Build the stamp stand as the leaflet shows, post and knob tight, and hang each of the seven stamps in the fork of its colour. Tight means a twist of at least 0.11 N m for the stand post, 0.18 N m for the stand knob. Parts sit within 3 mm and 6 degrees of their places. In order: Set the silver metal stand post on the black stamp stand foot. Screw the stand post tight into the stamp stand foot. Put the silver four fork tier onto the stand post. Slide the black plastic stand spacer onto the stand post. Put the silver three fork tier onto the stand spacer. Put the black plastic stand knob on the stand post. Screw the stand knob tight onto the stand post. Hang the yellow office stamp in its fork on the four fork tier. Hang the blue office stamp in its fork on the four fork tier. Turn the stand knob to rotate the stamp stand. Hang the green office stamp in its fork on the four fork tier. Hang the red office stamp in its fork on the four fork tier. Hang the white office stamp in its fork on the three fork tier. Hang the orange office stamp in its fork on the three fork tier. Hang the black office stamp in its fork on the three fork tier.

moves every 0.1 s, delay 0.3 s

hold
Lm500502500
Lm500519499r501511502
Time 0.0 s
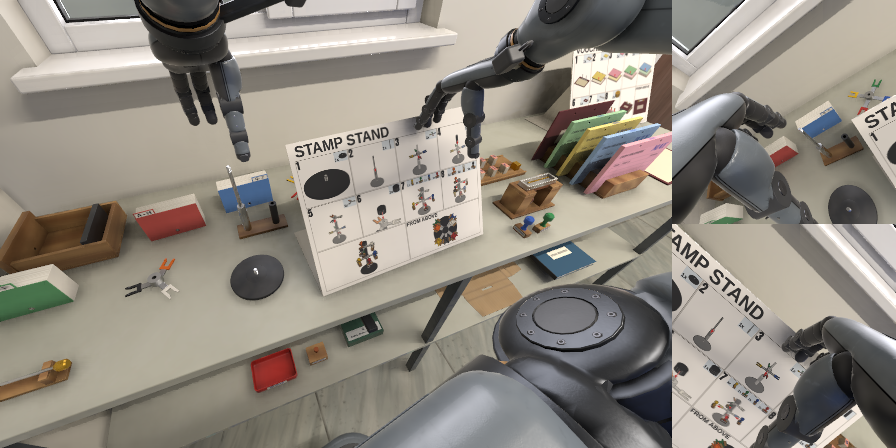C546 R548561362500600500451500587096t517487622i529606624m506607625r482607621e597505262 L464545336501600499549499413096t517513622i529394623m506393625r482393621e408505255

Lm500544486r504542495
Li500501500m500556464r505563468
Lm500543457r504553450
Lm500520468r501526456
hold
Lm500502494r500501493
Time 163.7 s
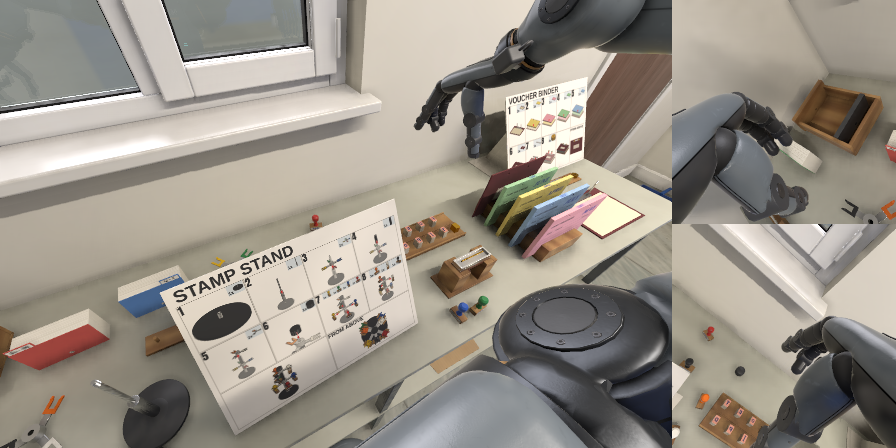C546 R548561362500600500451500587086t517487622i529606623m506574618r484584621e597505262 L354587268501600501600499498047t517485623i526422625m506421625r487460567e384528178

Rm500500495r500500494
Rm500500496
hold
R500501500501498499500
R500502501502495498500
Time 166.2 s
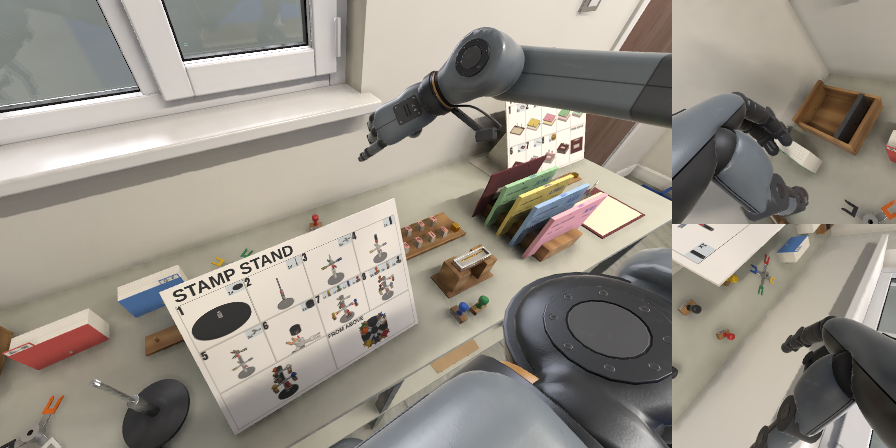C546 R523573377495566575409529469071t517487622i529605624m506544575r487540567e604525288 L354586268501600501600499498047t517485623i526422625m506421625r487460567e384528177

R452494496530462485500e484500525
R451493492531462484500
R450492488533460483500e479492522
R453495485532461483500
R455492483533462484500e478488516
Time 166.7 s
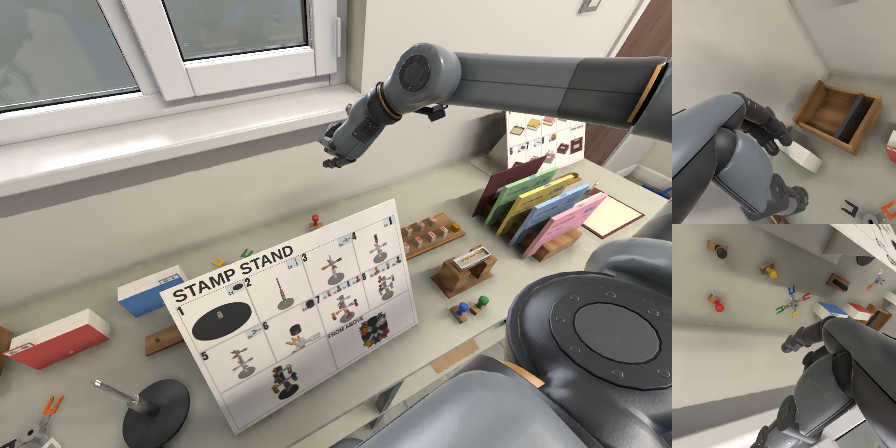C546 R497571379451531582458573447071t517487622i529605624m506544575r487540567e598529302 L354587268501600501600499498047t517485623i526422625m506421625r487460567e384528178

R459495481533463484500e478485514
R463494479533464484500e478484512
R466498478532465484500e478483510
R470499478532465484500e478483508
R474500479531467484500e479482505
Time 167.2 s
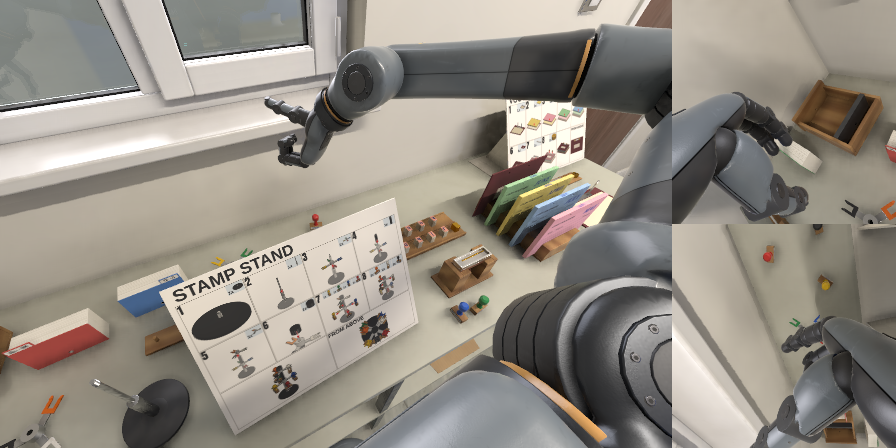C546 R470566370410514541513599494071t517487622i529605624m506544575r487540567e586522313 L354586268501600501600499498047t517485623i526422625m506421625r487460567e385528177

R479501480530469484500e479481502
R483502482529470484500e480482500
R487503484527472484500e481482499
R490504487525474485500e482482497
R493504489524476485500e484483496
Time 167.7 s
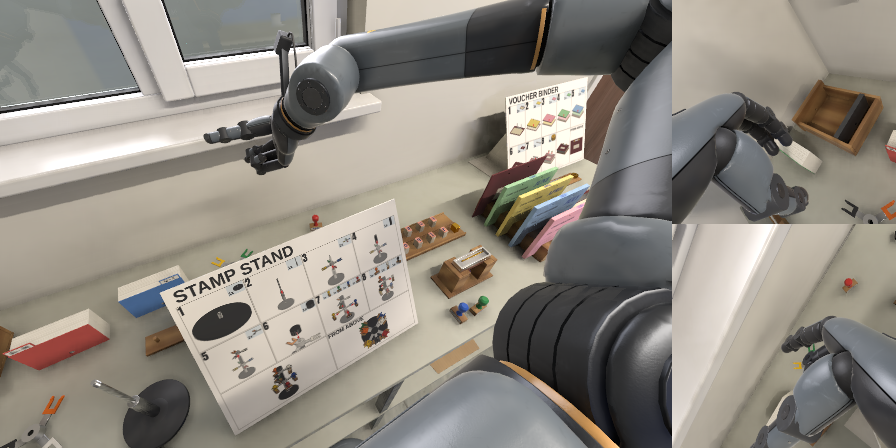C546 R454567357407535492522575563071t517487622i529605624m506544575r487540567e574513317 L354587268501600501600499498047t517485623i526422625m506421625r487460567e384528178

R495503492523478486500e485485495
R497502494520480487500e487485494
R498502496518482488500e488487494
R500502497517484489500e489488494
R501501498514486490500
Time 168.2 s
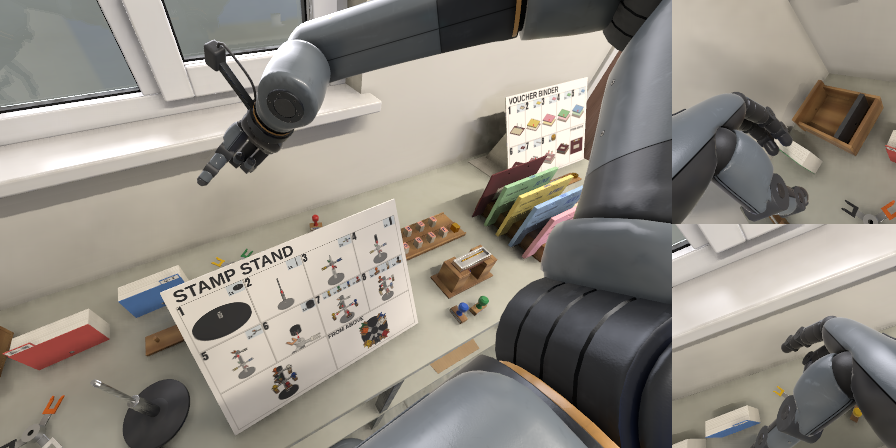C546 R449570349431568476498532595071t517487622i529605624m506544575r487540567e564504315 L354587268501600501600499498047t517485623i526422625m506421625r487460567e384528178

R501500499512489491500e492491495
R501501500510491493500
R501500500507493495500e495494496
R501500501505496497500
R500500501503498498500
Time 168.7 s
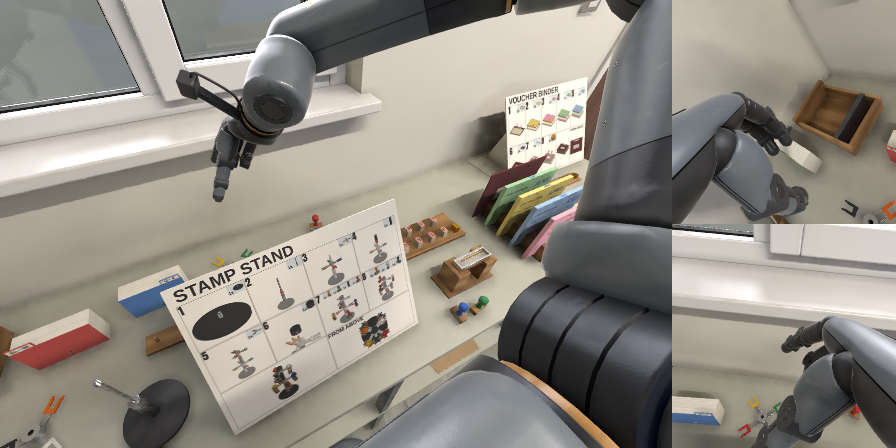C546 R450572348454587482474506596071t517487622i529605624m506544575r487540567e559498313 L354587268501600501600499498047t517485623i526422625m506421625r487460567e384528178

R500500500
hold
hold
R498503501t500503501i499492502
R495507503500499500500t500508502i499486502e494505506
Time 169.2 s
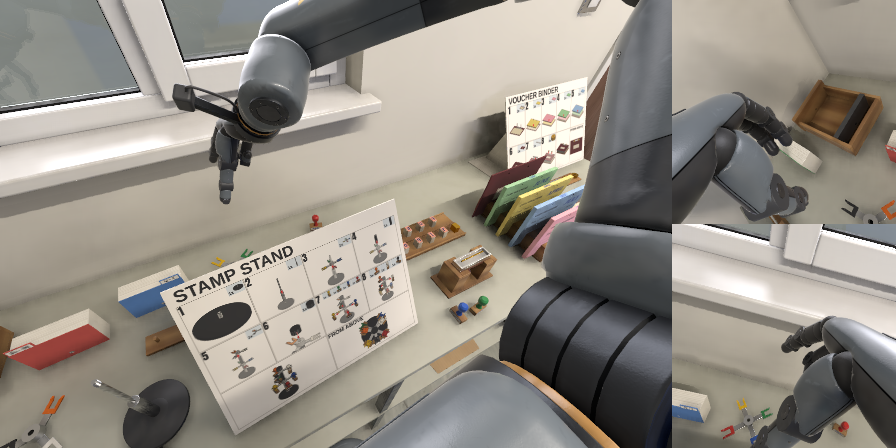C546 R450572349460591486467500594071t517487622i529605624m506544575r487540567e557496311 L354587268501600501600499498047t517485623i526422625m506421625r487460567e384528178

R491512506t500512502i499484501e492510511
R488516507t500510501i499489500e489513514
R486520509500499501500t500511500i499490500e487516517
R485523510500498501500t500510500i499489500e486519519
R485525509t500510500i500495500
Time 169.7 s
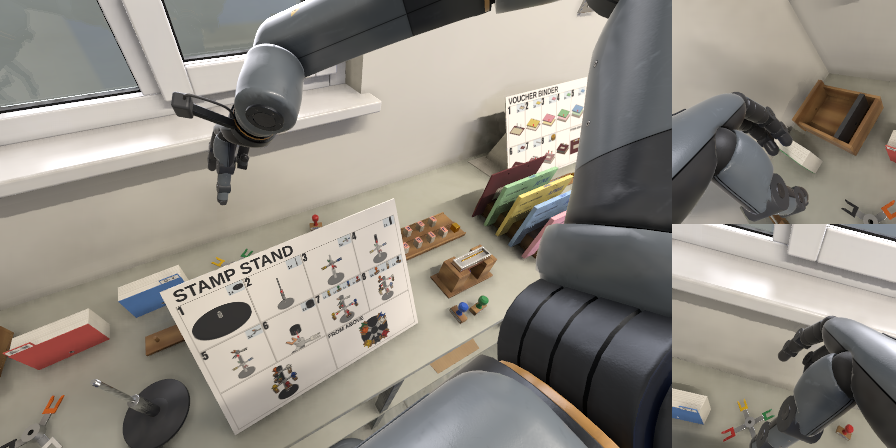C546 R447576350461591486466500594054t517497624i527590625m506544575r487540567e555498314 L354586268501600501600499498047t517485623i526422625m506421625r487460567e384528178

R487525509500499500500t500510500i500496500
R488525507500498500500t500502500i500496500
R490526506t501513499i499483497m500500498r500500498
R492526505t500500499i500499500m500501500r500499500
R493526505t499502500m500500501r500500501
